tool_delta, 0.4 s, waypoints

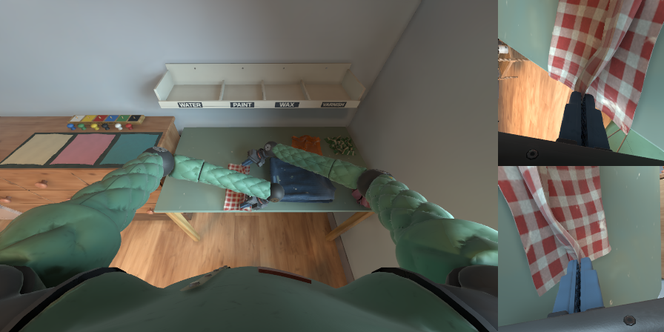R -31 823 648, -76 66 -1, -66 -76 0, 3. L -32 824 368, -71 70 0, 70 71 1, 3. Base. Head 0 52. Camera 1620, 0 79 61, 100 0 0

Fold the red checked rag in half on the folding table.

R500493505497499499501 L500506504502500500499 B500500500
